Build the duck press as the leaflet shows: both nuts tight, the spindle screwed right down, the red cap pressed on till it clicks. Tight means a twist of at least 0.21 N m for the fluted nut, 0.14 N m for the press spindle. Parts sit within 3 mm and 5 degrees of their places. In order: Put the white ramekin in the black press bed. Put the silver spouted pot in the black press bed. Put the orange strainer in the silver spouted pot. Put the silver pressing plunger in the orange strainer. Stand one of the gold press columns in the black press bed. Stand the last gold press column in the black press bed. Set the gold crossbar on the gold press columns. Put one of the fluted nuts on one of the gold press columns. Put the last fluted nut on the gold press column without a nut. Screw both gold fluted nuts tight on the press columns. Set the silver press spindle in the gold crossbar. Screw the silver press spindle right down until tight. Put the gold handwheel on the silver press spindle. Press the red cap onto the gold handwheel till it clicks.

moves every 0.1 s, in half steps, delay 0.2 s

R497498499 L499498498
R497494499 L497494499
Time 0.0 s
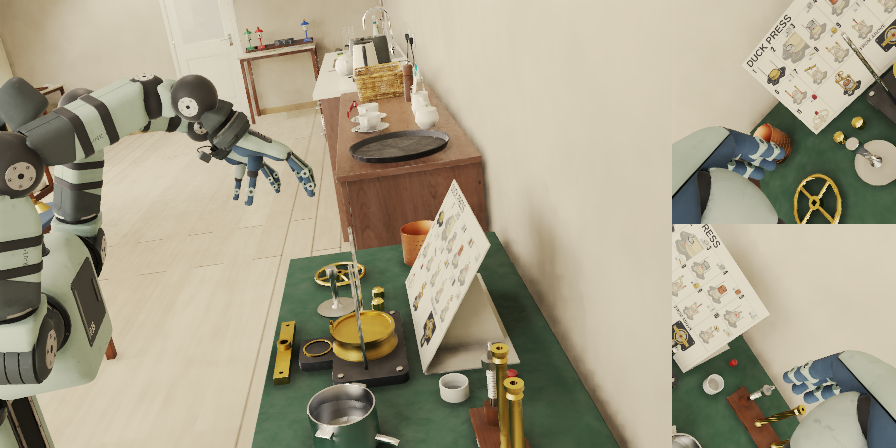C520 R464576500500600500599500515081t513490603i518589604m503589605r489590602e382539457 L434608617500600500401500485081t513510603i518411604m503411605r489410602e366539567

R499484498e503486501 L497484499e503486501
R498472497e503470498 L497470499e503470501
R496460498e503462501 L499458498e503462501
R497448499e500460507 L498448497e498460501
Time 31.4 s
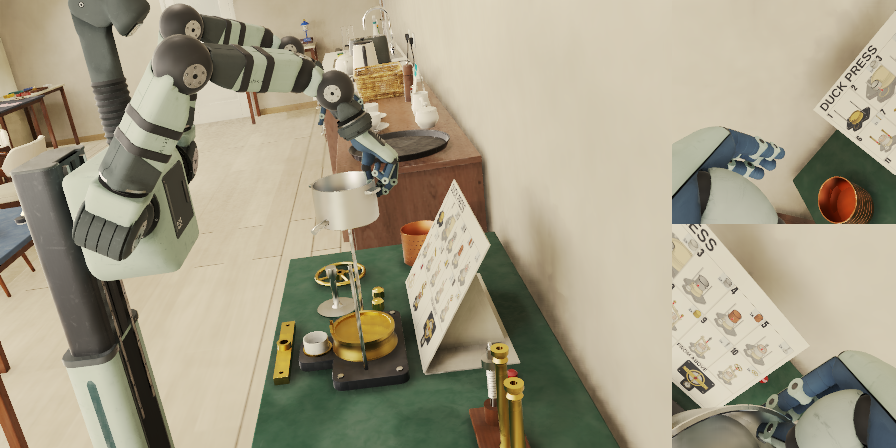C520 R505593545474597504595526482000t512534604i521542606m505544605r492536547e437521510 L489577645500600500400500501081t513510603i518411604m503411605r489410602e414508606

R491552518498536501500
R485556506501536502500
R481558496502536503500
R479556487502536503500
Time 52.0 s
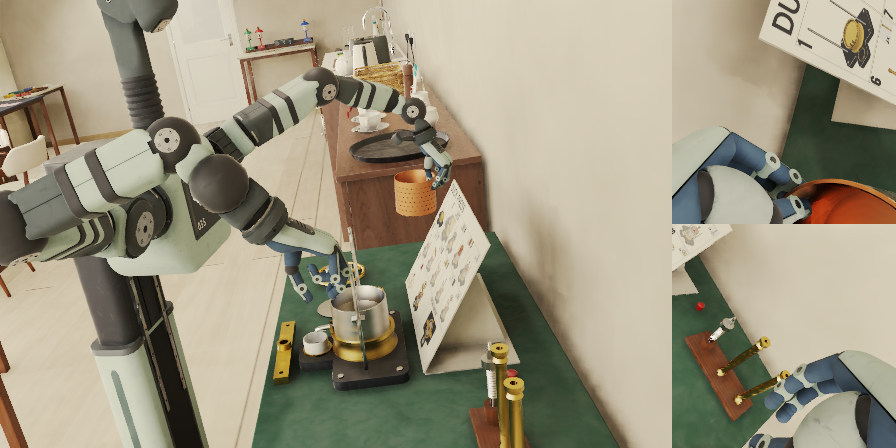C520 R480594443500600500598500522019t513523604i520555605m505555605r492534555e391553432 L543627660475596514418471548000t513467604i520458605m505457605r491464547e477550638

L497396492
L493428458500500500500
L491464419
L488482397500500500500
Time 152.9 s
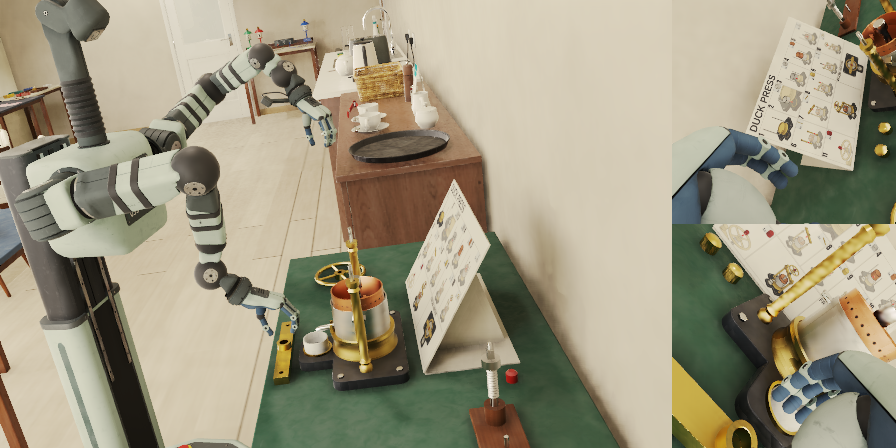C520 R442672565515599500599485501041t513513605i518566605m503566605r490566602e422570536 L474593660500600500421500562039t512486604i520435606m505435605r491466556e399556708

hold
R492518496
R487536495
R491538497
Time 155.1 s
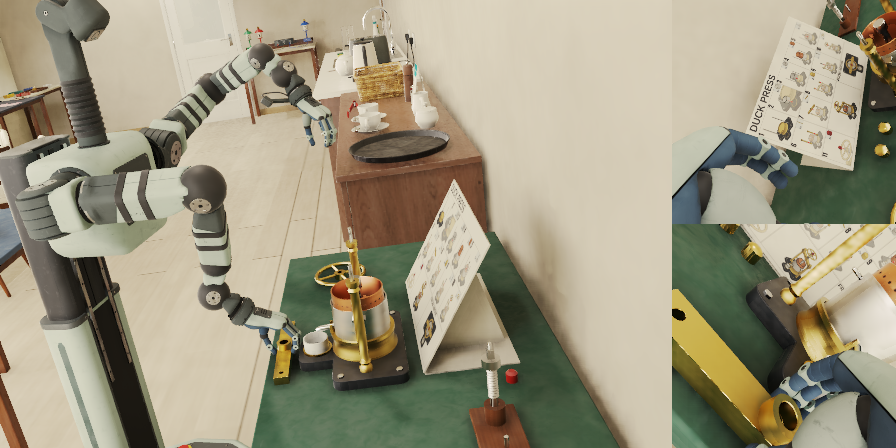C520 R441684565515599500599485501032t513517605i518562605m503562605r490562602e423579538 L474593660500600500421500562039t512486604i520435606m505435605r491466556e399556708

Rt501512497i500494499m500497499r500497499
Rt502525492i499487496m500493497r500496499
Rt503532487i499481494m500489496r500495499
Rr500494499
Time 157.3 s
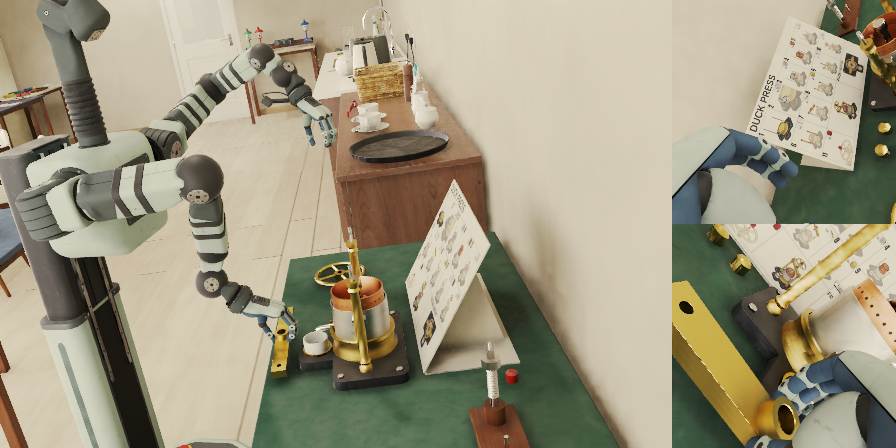C520 R441677565515599500599485501026t514520605i518559605m504559606r490556602e423574536 L474593660500600500421500562039t512486604i520435606m505435605r491466556e399556708

R522412493496500501500t501530487r500497499
R525416490495500503500t502515493i500490497m500492498e478420471
R532412490495500503500t502510496
R536410490497500502500t499485508i500505503m500504503r499500501
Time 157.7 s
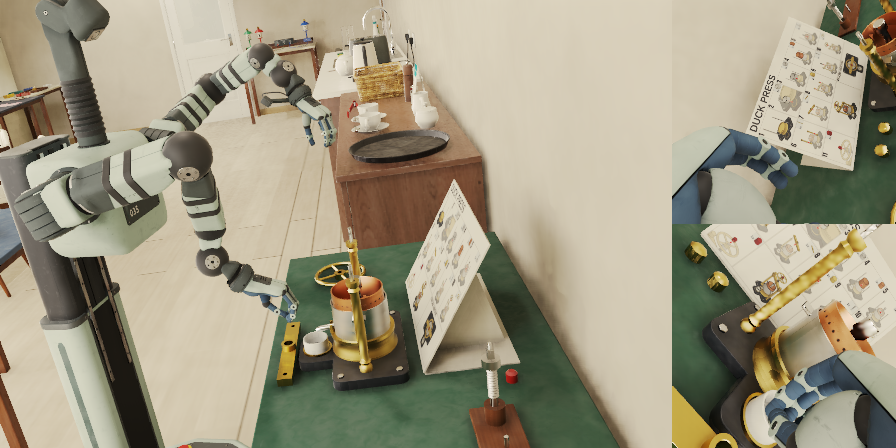C520 R446660564515599497599485501000t513543597i518548602m504549602r490553601e419558532 L473593660500600500421500562039t512486604i520435606m505435605r491466556e399556708

R542408491496500501500t499488507i499502502m500502503r499499502
R548408492496500501500t499492506i499500502m500500503r499498501
R553412493497500502500t500500502i500497501m500497501r500496500
R555418492497500502500t500504500i500495500m500495500r500495500
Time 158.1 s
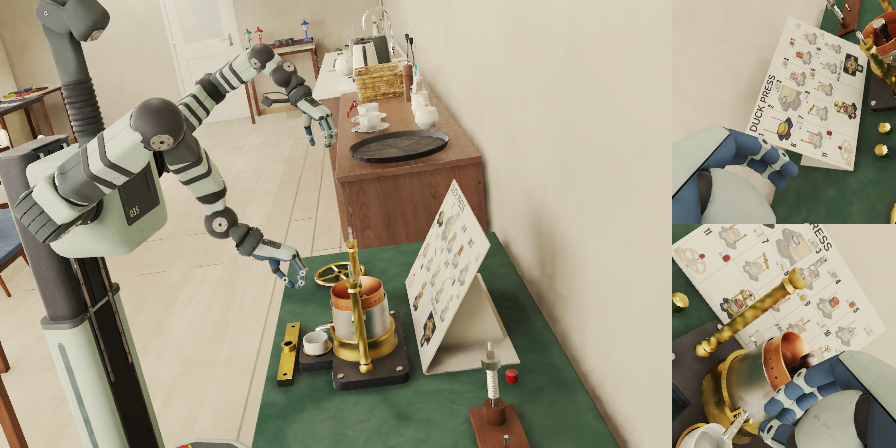C520 R456640562514599494599486502005t512533604i517550605m504549605r489552602e411541526 L474593660500600500421500562039t512486604i520435606m505435605r491466556e399556708

R560422488497498502500i500493500m500494500r500495500
R566426484496498501500m500496500r500495500e484484487
R572434482496500501500t502514495i499491496m500496498r500495500e494494495
R572448482t503527487i499484492m500493496
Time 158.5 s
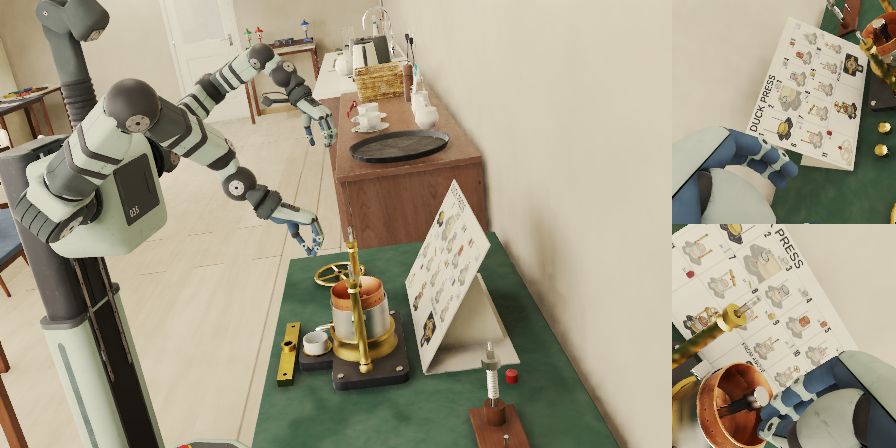C520 R470622560512599491599488503000t512535604i518545606m504544606r489546602e405534523 L474593660500600500421500562039t512486604i520435606m505435605r491466556e399556708

R565472485t504529484i499484491m500492495
R551494487t505527485
R527502494t507528483i499481490m501491495
hold
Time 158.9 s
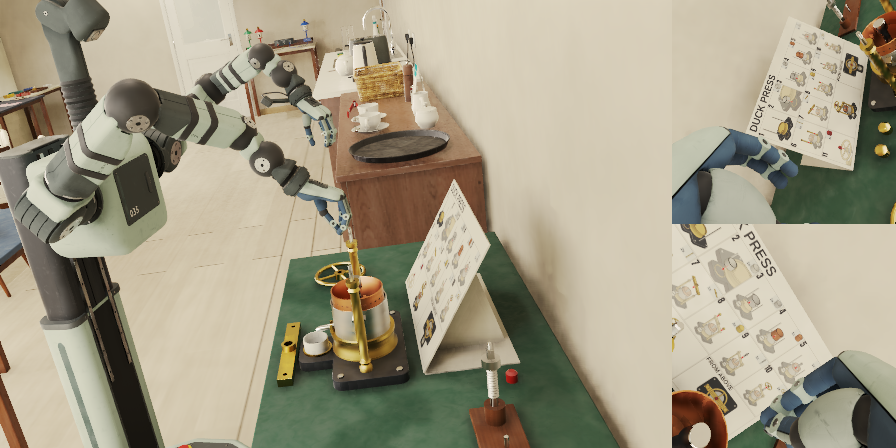C520 R485616557511599490599489503000t510542602i517542605m502543605r489543602e407536524 L474594660500600500421500562039t512486604i520435606m505435605r491466556e399556708

Rt506524485m503492496
Rt505517489i498487493m502494497
Rt505517489
Rt505518488i498486493
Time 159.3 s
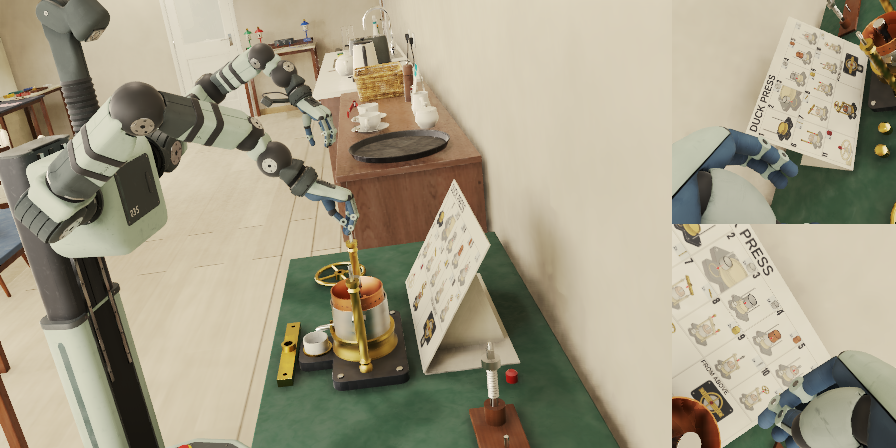C520 R486616557512599490599489503000t512549600i518539604m503540604r489542602e407536524 L473593660500600500421500562039t512486604i520435606m505435605r491466556e399556708

R485506506t504513492i498490495m501497498r500502501
R461518522501500502500t502492502i500506501m500509501r500510501
R444534531503502505500t501467506i500526503m500526503r499525501
R431554533503502505500t501461505i500527502m499530502r500526499
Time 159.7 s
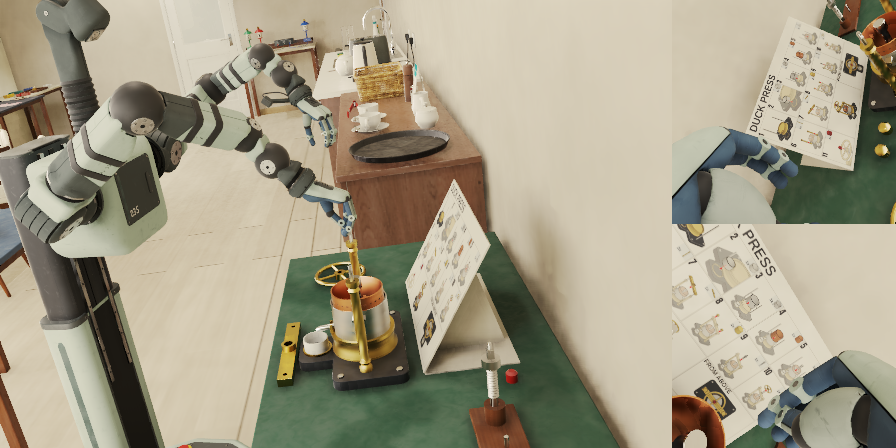C520 R482618559511599490599489503000t512549599i519540604m503541603r489546603e407536525 L474594660500600500421500562039t512486604i520435606m505435605r491466556e399556708

R429570531505502504500i500526501m500521501
R434578528505502504500t501479500i499514499m501511499r501509499
R436584527503502505500e531542520
R439584527503502505500
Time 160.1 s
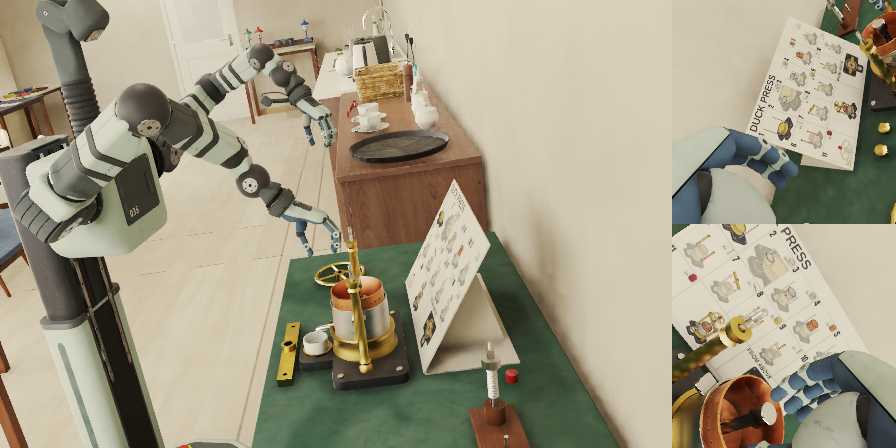C520 R466635567507600494600493500048t513510605i518570606m503570605r489572602e410540528 L474593660500600500421500562039t512486604i520435606m505435605r491466556e399556708

R440588529506500505500
R442590525503500505500
R446590525503502505500
R450588527505502504500
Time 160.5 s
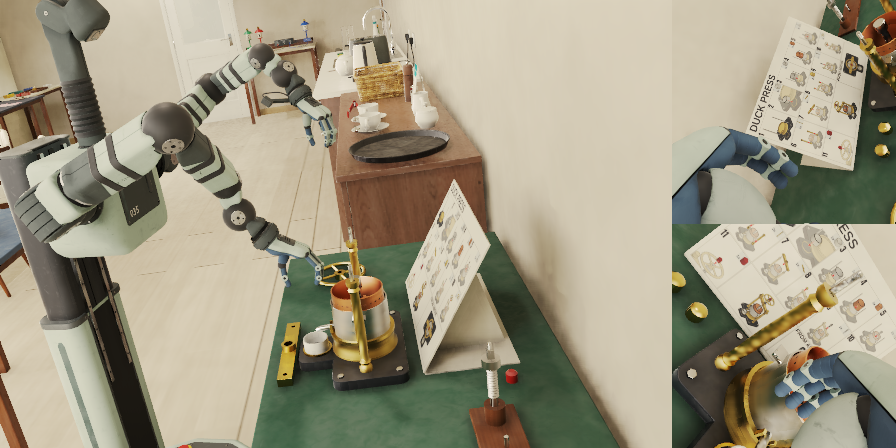C520 R453655573503600497600497500053t513507604i518572606m503572605r490573602e417551535 L474593660500600500421500562039t512486604i520435606m505435605r491466556e399556708

R458580527505502504500
R466570521
R479544512501500502500
R491518504
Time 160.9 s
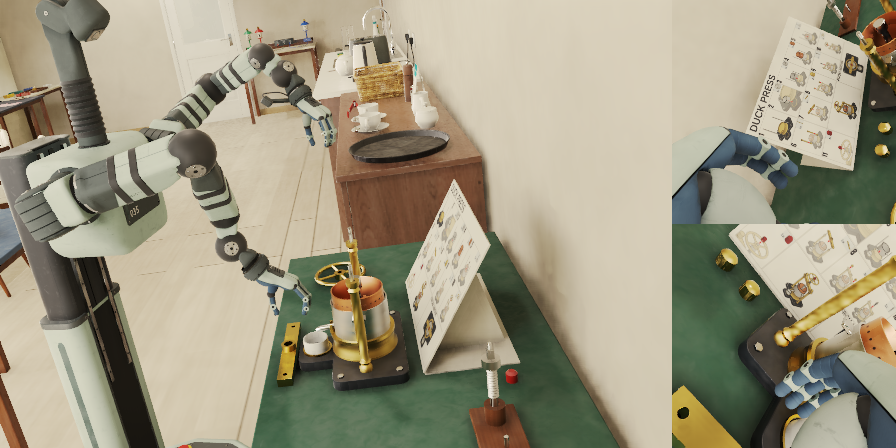C520 R445672579500600499600500498053t513507604i518572606m503572605r490573602e422566544 L474593660500600500421500562039t512486604i520435606m505435605r491466556e399556708

hold
hold
hold
hold
hold
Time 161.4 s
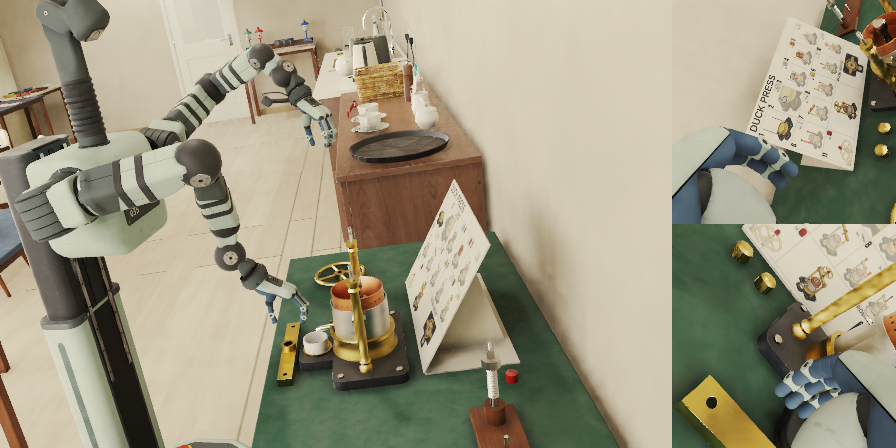C520 R444673579500600499600500498053t513507604i518572606m503572605r490573602e422568544 L474593660500600500421500562039t512486604i520435606m505435605r491466556e399556708

R499496498
hold
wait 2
R499518498e504524495
R500536500e507546488
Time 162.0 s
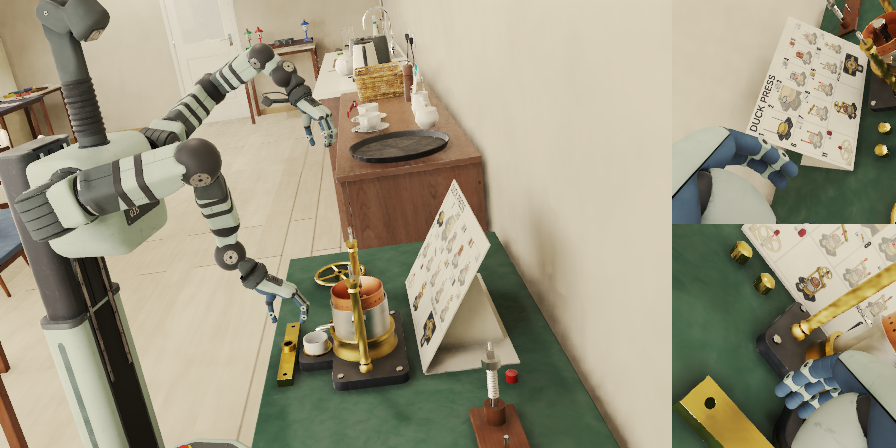C520 R444673579500600499600500498053t513507604i518572606m503572605r490573602e422568544 L474593660500600500421500562039t512486604i520435606m505435605r491466556e399556708

R500538500e504548485
R499534498e504540492
R497532499e503534498
R496528501e501526504
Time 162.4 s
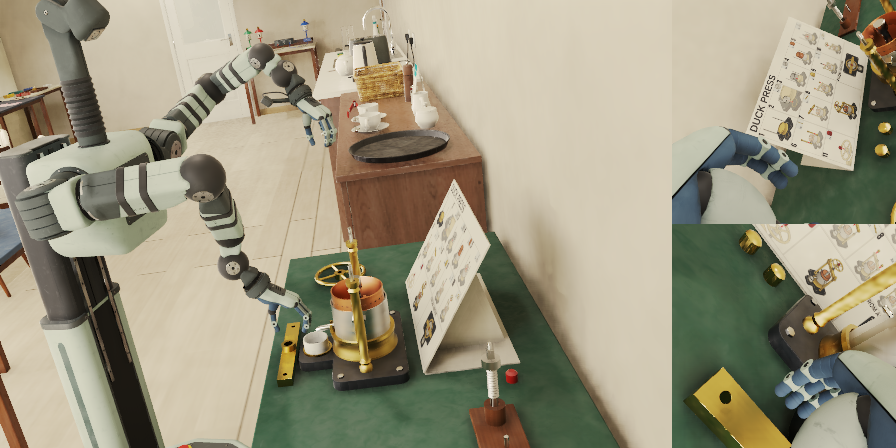C520 R445681579500600499600500498053t513507604i518572606m503572605r490573602e423577542 L474594660500600500421500562039t512486604i520435606m505435605r491466556e399556708

R497516499
hold
hold
hold
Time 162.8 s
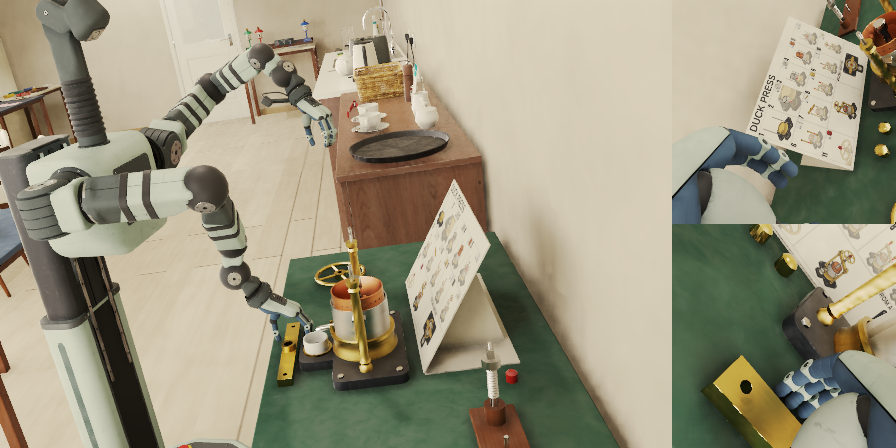C520 R445685579500600499600500499053t513507604i518572606m503572605r490573602e423581543 L474593660500600500421500562039t512486604i520435606m505435605r491466556e399556708

Rt500505500i500497500m500497500r500497500
Rt500506500i500496500m500495500r500495500
Rt500506500i500496500m500495500
R497500499t500505500i500496500m500495500r500495500
Rt500504500i500495500m500495500r500495500
Rt500504500i500495500m500495500r500495500
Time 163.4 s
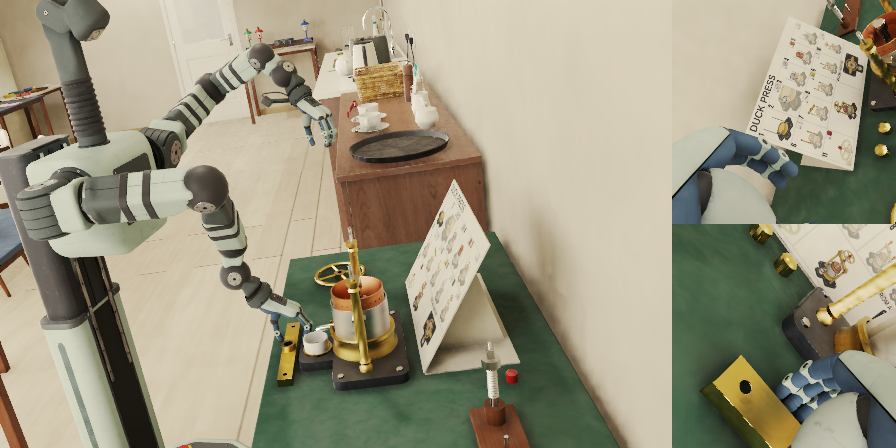C520 R445685579500600499600500498043t513512604i518568606m503567605r490568602e423581543 L474593660500600500421500562039t512486604i520435606m505435605r491466556e399556708

Rt500504500i500494500m500495500r500495500
Ri500494500m500495500r500494500
Rt499504500i500494500m500495500r500494500
Rm501500500r500494500
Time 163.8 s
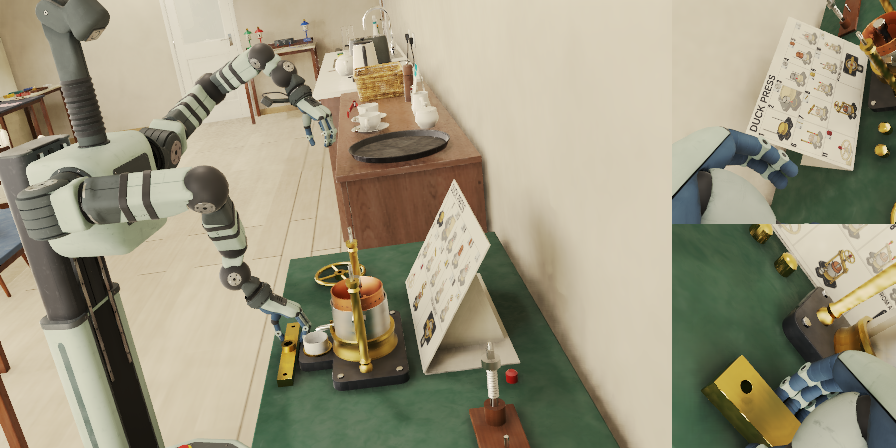C520 R444686579500600499600500498032t513517604i518561606m503561605r490562602e423581543 L474593660500600500421500562039t512486604i520435606m505435605r491466556e399556708

R497498499t500505499i500496499m500499499r500498499
Rt501512497i500494498m500497498r500497499
Rt502517495i500491497m500495498r500496499
Rr500497499
Rt501517496i500490498m500495499
R498498511t501516496
R495498532e501524504
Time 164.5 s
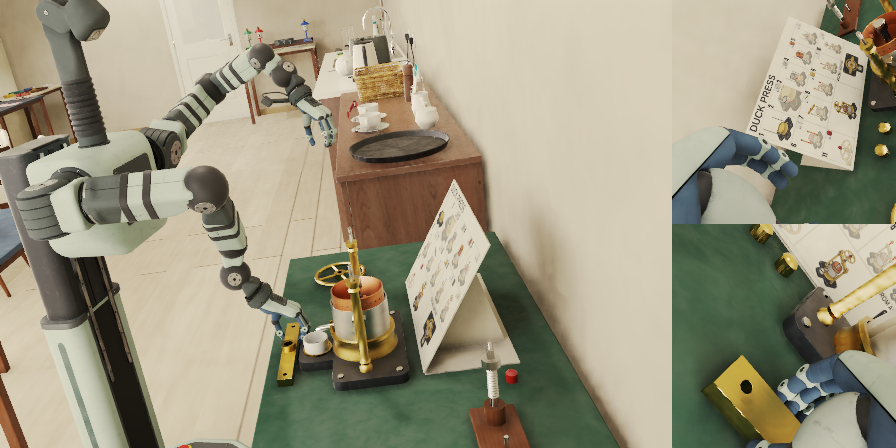C520 R445686579500600499600500499027t513519604i518559605m503559605r489559602e423581543 L474593660500600500421500562039t512486604i520435606m505435605r491466556e399556708

R493498551e498536508
R494498555e496538515
R495498557e495536521
R493500558t504517496i499490497e494536523
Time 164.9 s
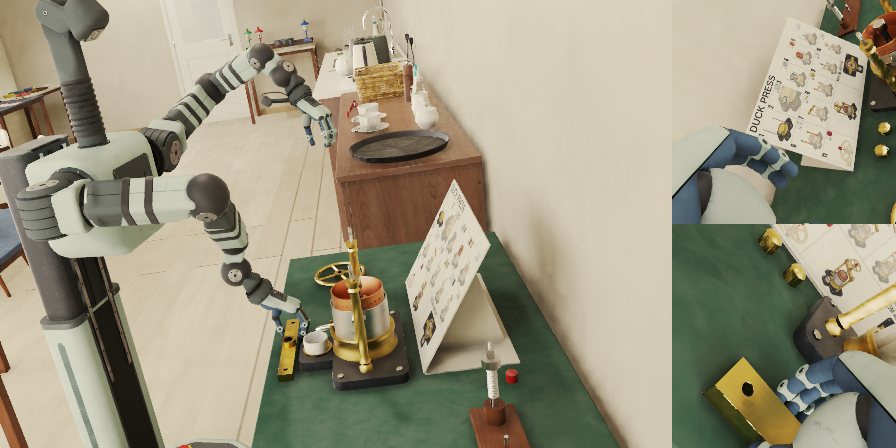C520 R444686589500600499600500498027t511519604i518558605m503559605r489559602e422587545 L474593660500600500421500562039t512486604i520435606m505435605r491466556e399556708

R493500546503500501500e492532517
hold
hold
hold
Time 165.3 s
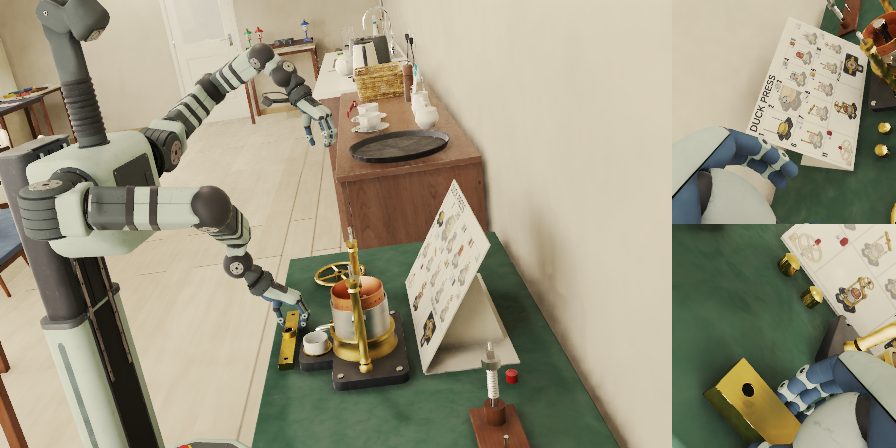C520 R444686595500600499600500498027t511519604i517558605m503559605r489559602e421593548 L474593660500600500421500562039t512486604i520435606m505435605r491466556e399556708

Rt503513497i500493498m500496499r500498500
Rt501504500i500498500m500499500r500499500
Rt500499500i500501500m500501500r500501500
hold
Ri500501500m500501500r500501500
Rt500499500m500501500r500501500
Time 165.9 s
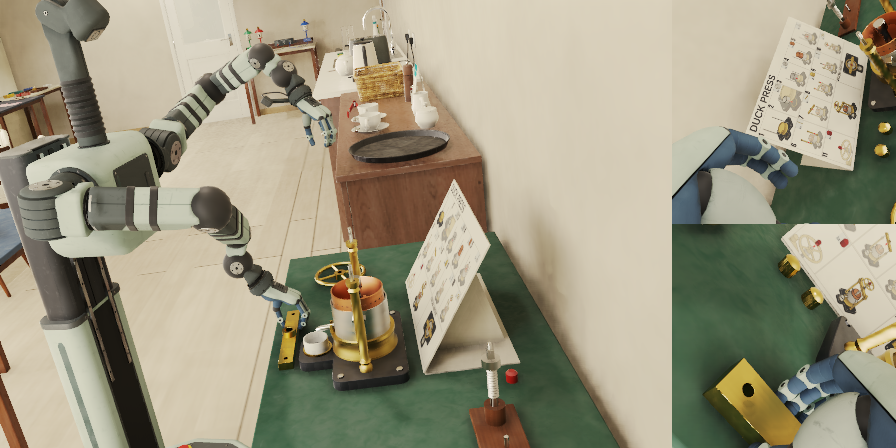C520 R444686596500600500600500498031t511517604i517560605m503560605r489560602e421593548 L474593660500600500421500562039t512486604i520435606m505435605r491466556e399556708

Rt500497500i500503500m500503500r500503500
R497498499t501493500i500508500m500506500r500507500
Rt501492500i500510500m500509500r500509500
Rt501494500i500507500
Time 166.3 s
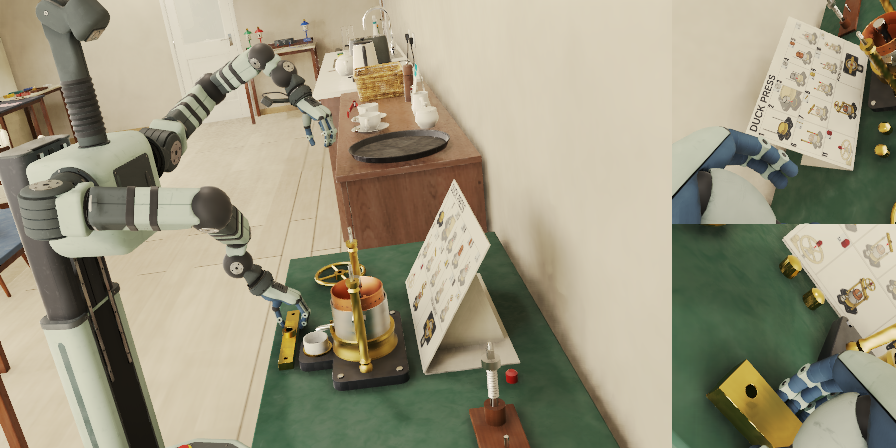C520 R443686596500600500600500498037t511514604i517564605m503563605r489564602e421593548 L474593660500600500421500562039t512486604i520435606m505435605r491466556e399556708

hold
hold
R499498496r501501500
R499496481
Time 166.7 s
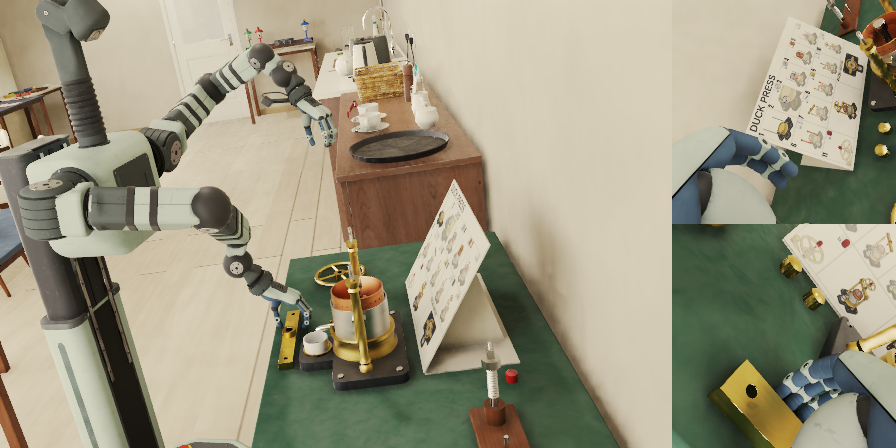C520 R443686596500600500600500498049t512508604i517570605m503570605r489570602e421593548 L474593660500600500421500562039t512486604i520435606m505435605r491466556e399556708

R498494465
R497494456
R497498456
R498500462
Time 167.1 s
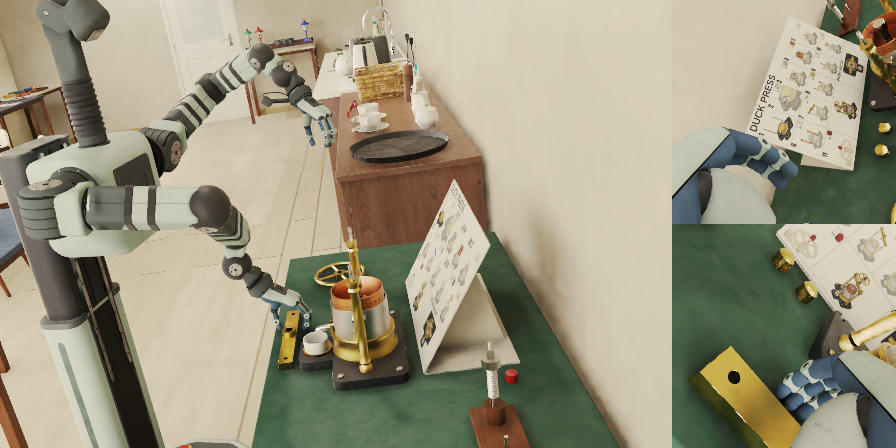C520 R443685589500600500600500498050t512508604i517570605m503570605r490571602e422591542 L474593660500600500421500562039t512486604i520435606m505435605r491466556e399556708

R498502465
R496502466
R496500469
R498500479
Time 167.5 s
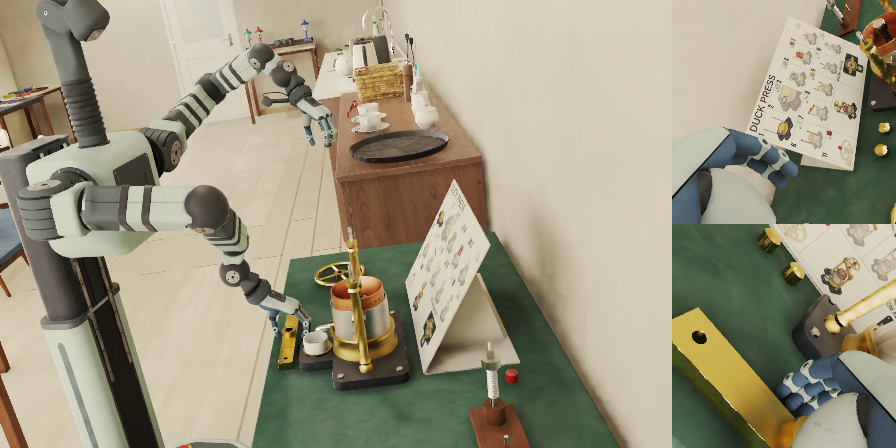C520 R443686582500600500600500498050t512508604i517570605m503570605r490571602e422589536 L474593660500600500421500562039t512486604i520435606m505435605r491466556e399556708

hold
hold
R497498499
R496498498
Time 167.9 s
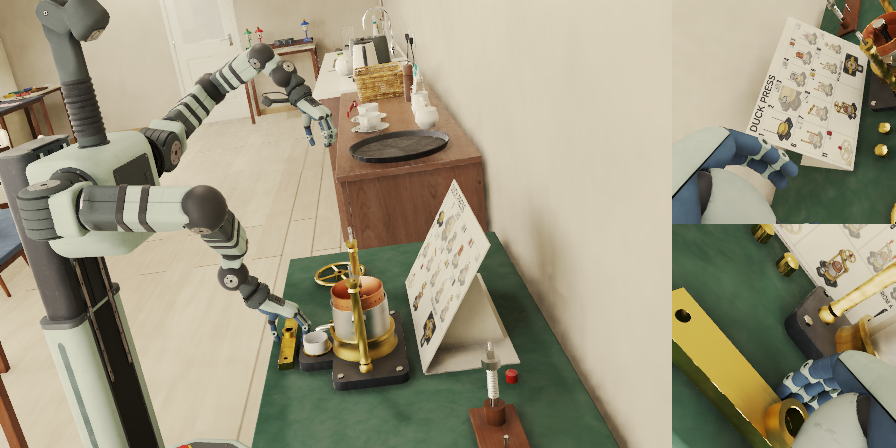C520 R443686580500600500600500498050t512508604i517570605m503570605r490571602e422588534 L474593660500600500421500562039t512486604i520435606m505435605r491466556e399556708

R495500493
R495500489
R494500492
hold
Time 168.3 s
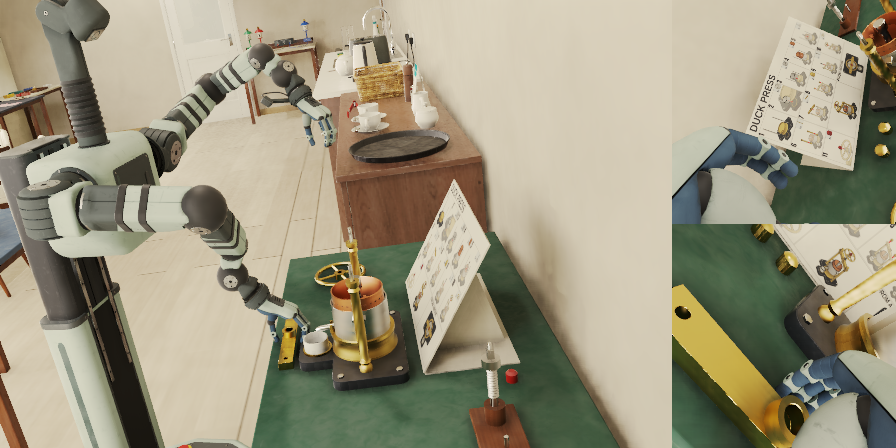C520 R443686578500600500600500498050t512508604i517570605m503570605r490571602e422588533 L474593660500600500421500562039t512486604i520435606m505435605r491466556e399556708

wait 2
Rt500504500i500497500m501497500r500497500
Rt500506500i500495500m501495500r500495500
Rm500495500
Rt500505500i500495500m500495500r500495500
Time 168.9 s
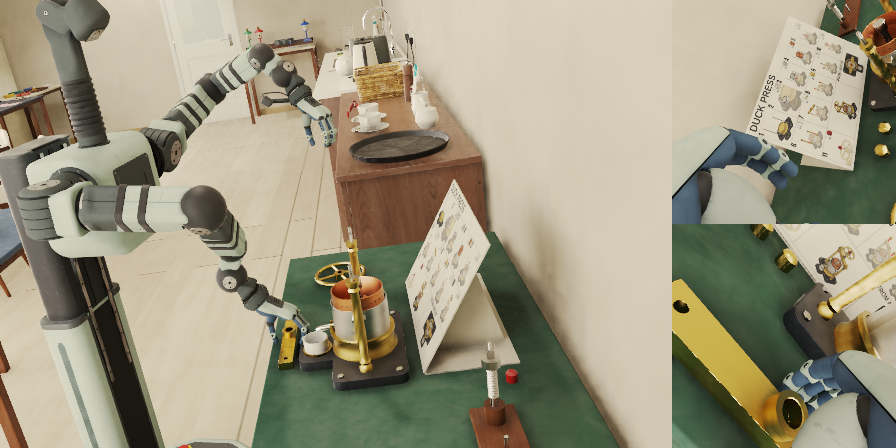C520 R443686578500600500600500498047t512510604i517569605m503569605r490569602e422588533 L474593660500600500421500562039t512486604i520435606m505435605r491466556e399556708

Rt500504500i500495500m500495500r500495500
Rt500504500i500495500m500495500r500495500
Rt500504500i500494500m500499500r500494500
Rt500504500i501500500m500501500r500500499
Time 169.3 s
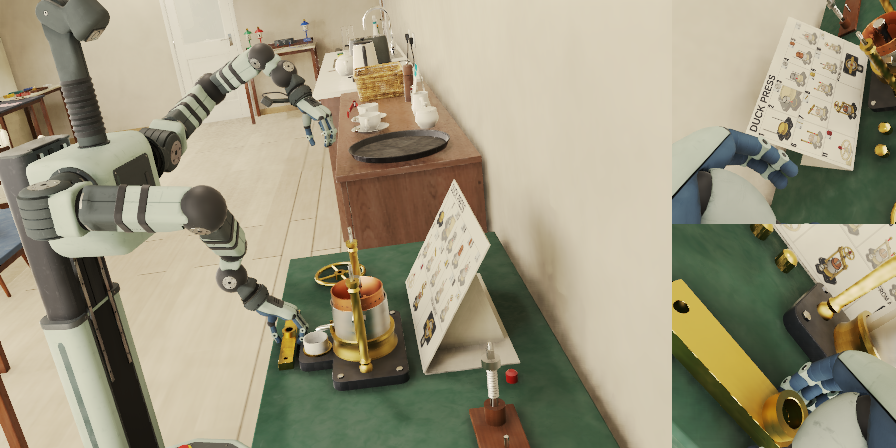C520 R443686578500600500600500498035t512516604i517563606m503563605r490563602e422588533 L474593660500600500421500562039t512486604i520435606m505435605r491466556e399556708

Rt500504500
Rt500504500r500501500
Rt500504500
Rt500504499i499495499m500498499
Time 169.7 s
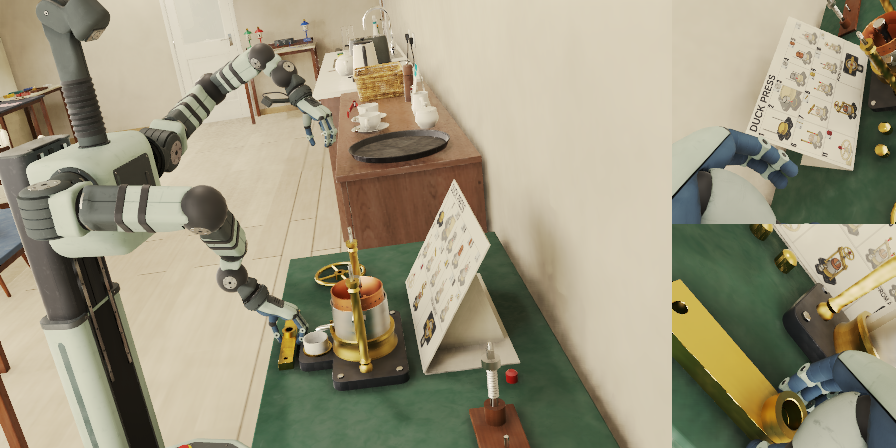C520 R443686578500600500600500498031t512520604i518563606m503563605r490563602e422588533 L474593660500600500421500562039t512486604i520435606m505435605r491466556e399556708

Rt502516495i499488497m500494498r500497499
Rt503527489i499481495m500490497r500494499
Rt504530487i500480494m500490497
R497494499t503530487
R497486499r500494499
R500470500
R503452501
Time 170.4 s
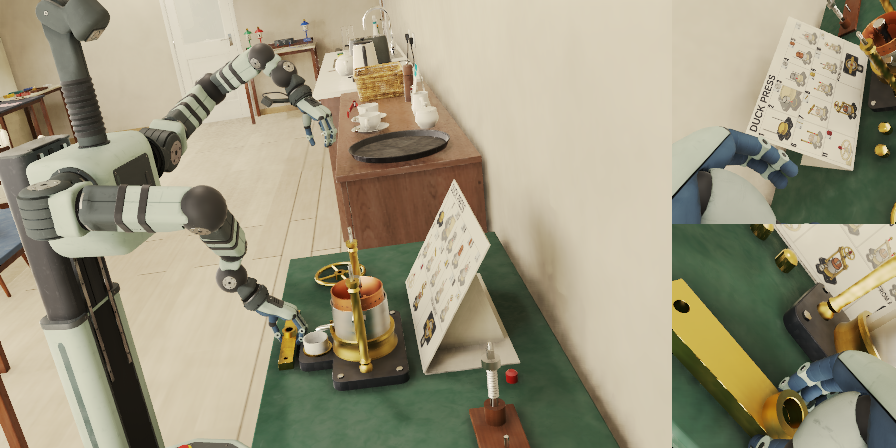C520 R442686578499600500600501499026t513523604i518561605m503562605r490562602e422588533 L474594660500600500421500562039t512486604i520435606m505435605r491466556e399556708

R500454500
R497466499
R499480498
hold
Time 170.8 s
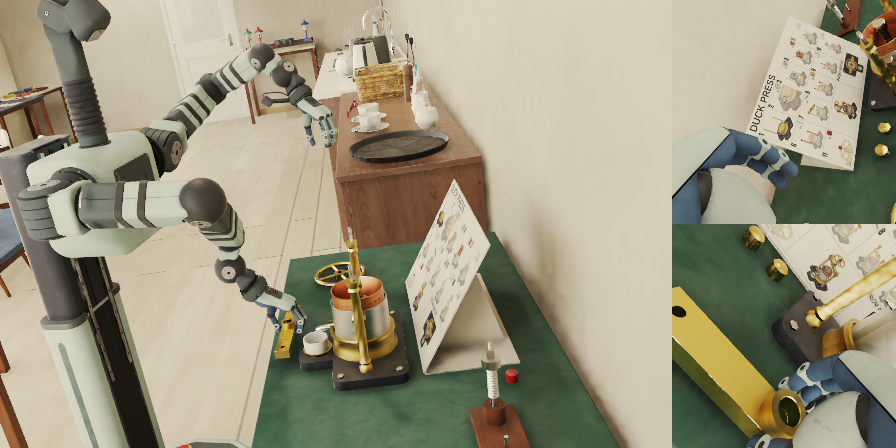C520 R442679578499600500600501498026t513522604i519561605m503561605r489561602e422583532 L474593660500600500421500562039t512486604i520435606m505435605r491466556e399556708

hold
hold
R512466492e498480482
R527438486
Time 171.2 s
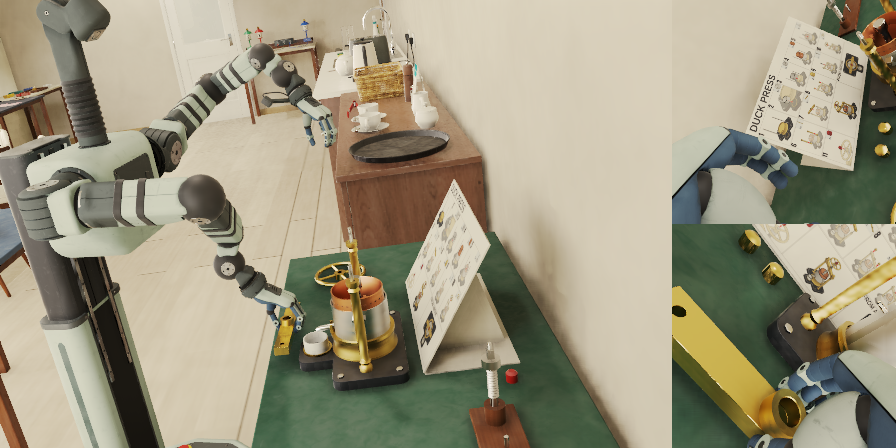C520 R443678578499600500600501498026t513522604i519561605m503561605r489561602e422582532 L474594660500600500421500562039t512486604i520435606m505435605r491466556e399556708

R537418480502498499500
R537408477
R542404476504498499500m501492498r501494498
R546402476507498500500
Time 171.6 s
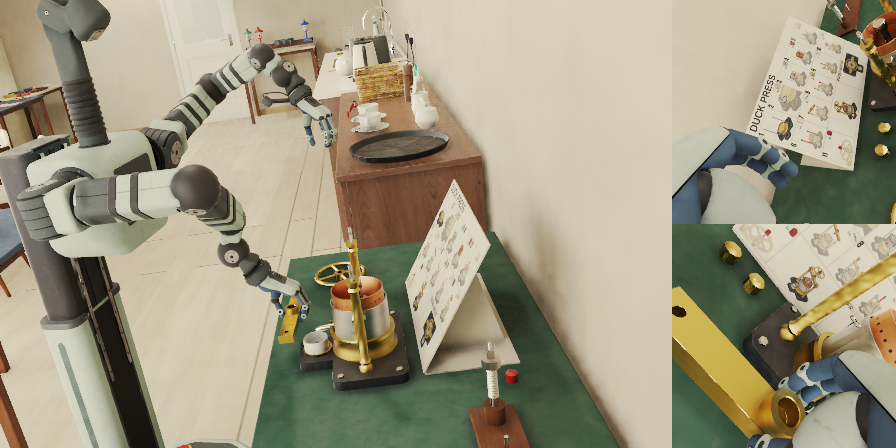C520 R449666575500600500600500499026t513522604i519561605m503561605r489561602e421570525 L474593660500600500421500562039t512486604i520435606m505435605r491466556e399556708

R545402474507498500500e473448450
R545406474504498499500
R547406473504498499500
R547406473504500499500
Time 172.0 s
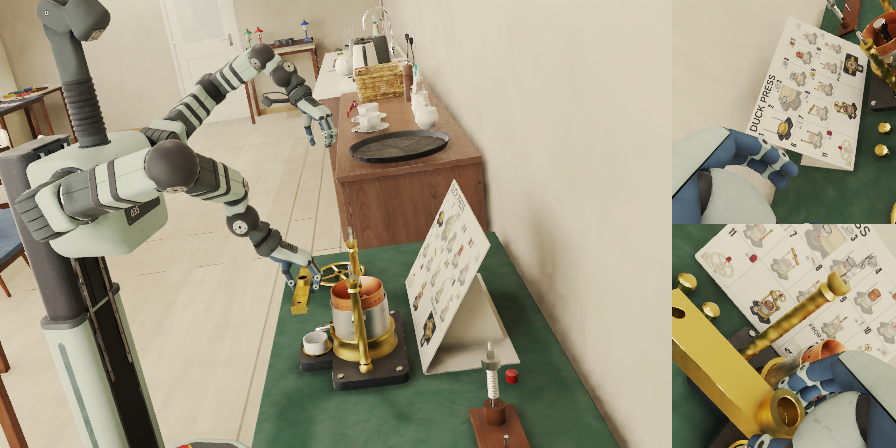C520 R461644569499600505600501501026t514522604i519561605m504561605r490561602e415558514 L474593660500600500421500562039t512486604i520435606m505435605r491466556e399556708

R548408472
R551412472
R557420470
R562432470t501531487r500495499
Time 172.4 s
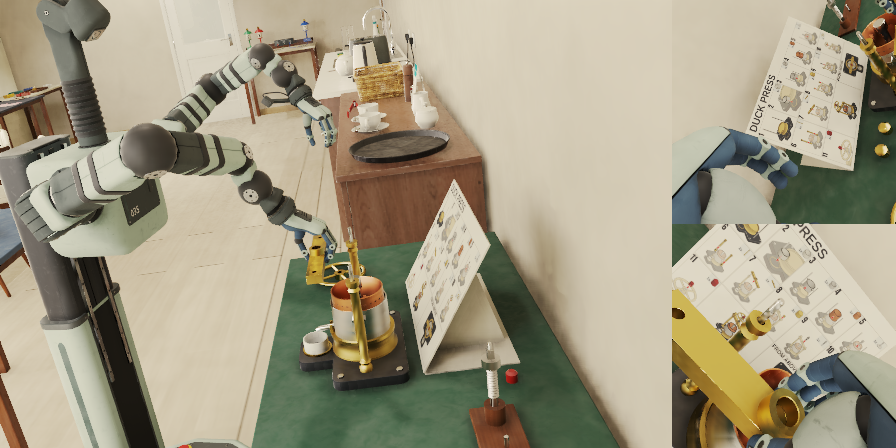C520 R471628564499600506600501501026t514522604i519561605m504561605r490561602e410549510 L474594660500600500421500562039t512486604i520435606m505435605r491466556e399556708

R555458470e506506505
R542482473e509518503
R521494481e507512503
Re502502503
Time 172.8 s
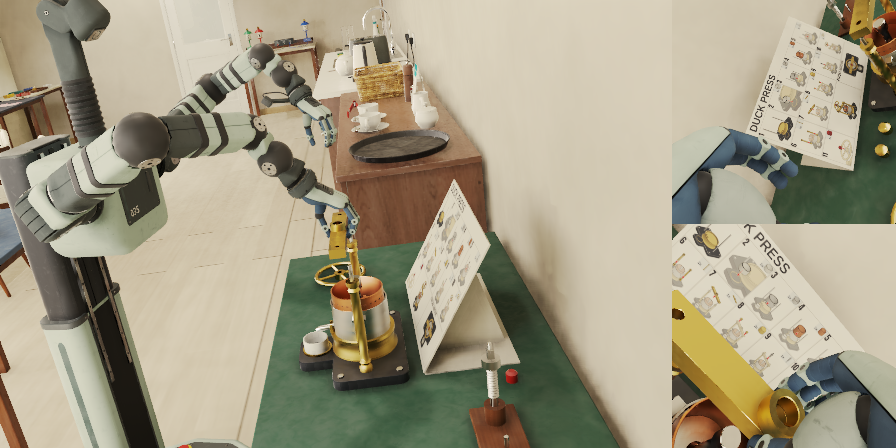C520 R485618557499600506600501501026t513522604i519561605m504561605r490561602e410549511 L474594660500600500421500562039t512486604i520435606m505435605r491466556e399556708

hold
hold
hold
hold
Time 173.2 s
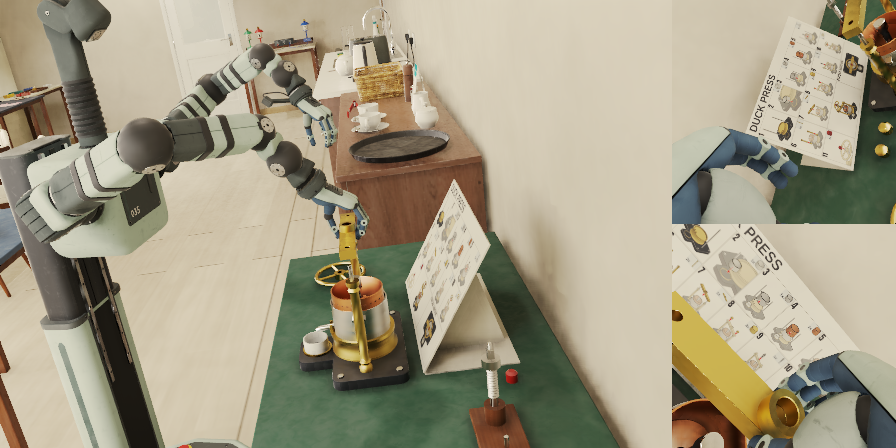C520 R486618556499600506600501501026t513522604i519561605m504561605r490561602e410550511 L474593660500600500421500562039t512486604i520435606m505435605r491466556e399556708

R498498497504500499500
R497502495508500497500
R497504495
R495502496
